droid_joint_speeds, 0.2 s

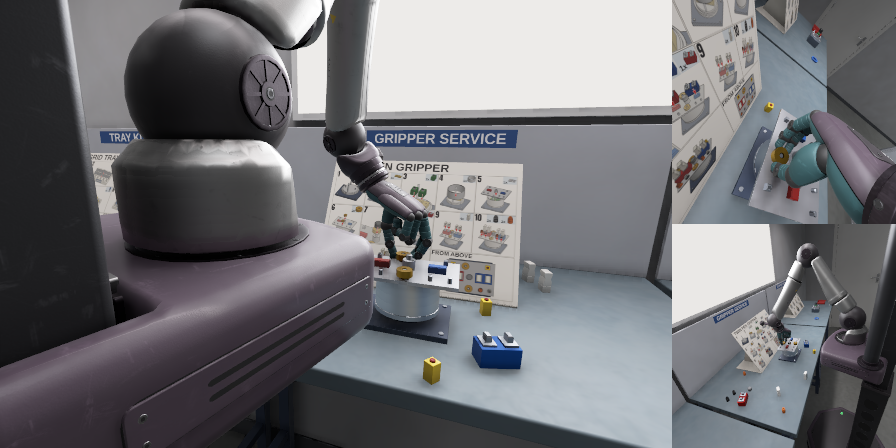R joints -5 39 20 112 117 -58 -33, 467 34 110, 1 0 -100, 22 -98 0, 19, tips 15 29 125, 24 62 124, 6 62 125, -10 42 56, -22 42 51. Torso joints 786. Base. Camera -107 -240 311, 78 58 -23, 60 -80 1

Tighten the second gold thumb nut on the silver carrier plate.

[0.12, 0.16, 0.12, -0.33, 0.50, -0.42, 0.37, 0.96, -0.004, -0.091, 0.032, 0.006, 0.030, 0.012, 0.001, 0.035, 0.014, 0.000, 0.006, -0.001, 0.000, 0.000, 0.000, -0.002, 0.000, 0.000, 0.00]
